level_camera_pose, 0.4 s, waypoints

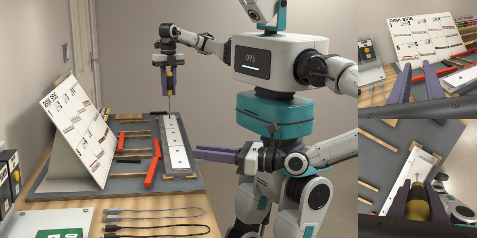R -47 380 1695, 0 100 0, 90 0 43, 29. L 50 401 1045, -94 0 34, 34 0 94, 24. Base. Camera 531, 0 28 96, 100 1 0
R488595674500600500590500543029 L512600511406500534534500594024 B500500500

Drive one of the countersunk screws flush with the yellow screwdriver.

R489596674500600500600500496019
